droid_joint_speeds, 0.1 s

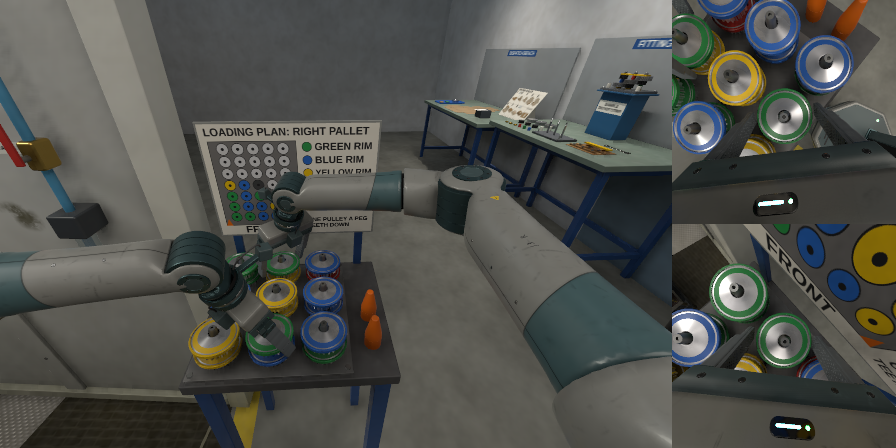R joints 94 20 -99 82 82 -67 38, 757 -40 63, 30 15 -94, 44 -90 0, 108. L joints 90 29 -93 121 76 -71 36, 536 8 63, 18 -29 -94, -84 -54 0, 108. Torso joints 660. Base. Camera 144 -24 560, 82 -23 -53, -27 -96 0

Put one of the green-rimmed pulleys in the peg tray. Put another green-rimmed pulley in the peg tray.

[0.00, 0.00, 0.00, 0.00, 0.00, 0.00, 0.00, 0.16, 0.00, 0.00, 0.00, -0.01, 0.00, 0.00, -0.01, 0.16, 0.000, 0.000, 0.000, 0.00]
